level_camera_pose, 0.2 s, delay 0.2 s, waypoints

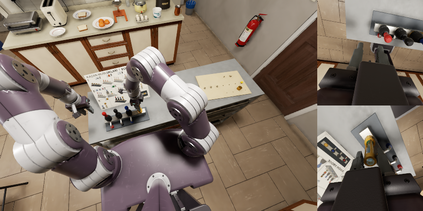R -140 715 376, 0 100 0, -10 0 -99, 35. L -414 631 289, 0 100 0, 96 0 28, 33. Base. Camera 1713, 0 89 46, 100 0 0
R465679344500600500490500401035 L396658322500600500596500528033 B500500500

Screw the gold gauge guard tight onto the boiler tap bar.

R465679344500600500512500401035 L396658322500600500596500527033
